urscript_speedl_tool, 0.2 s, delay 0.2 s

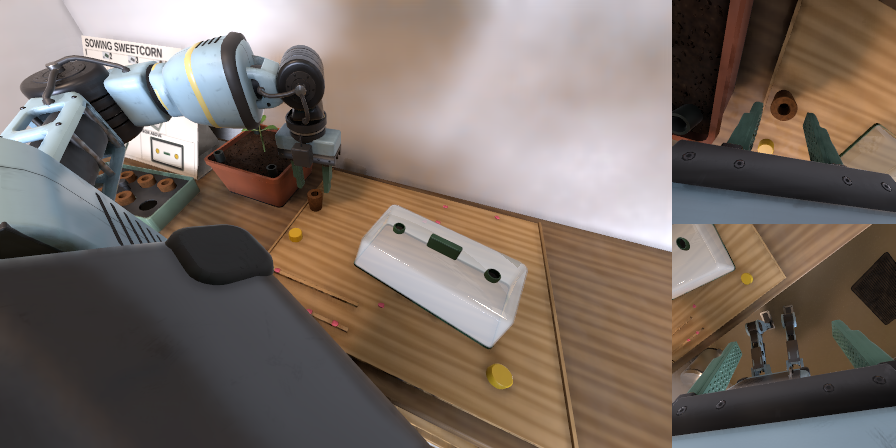R 239 139 -37, 0 100 0, 70 0 -72, 110. L -48 330 419, 2 100 5, 96 0 -28, 50. Base. Head 46 48. Camera 410, 0 74 67, 100 0 0

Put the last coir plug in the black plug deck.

speedl(in_tool([0.000, 0.000, 0.000, 0.00, 0.00, 0.00]), a=5) # right
rq_move(0) # right
speedl(in_tool([0.001, 0.000, 0.068, 0.00, 0.00, 0.00]), a=5) # left
rq_move(144) # left
set_base([0.000, 0.000, 0.00])
set_head([0.00, 0.00])
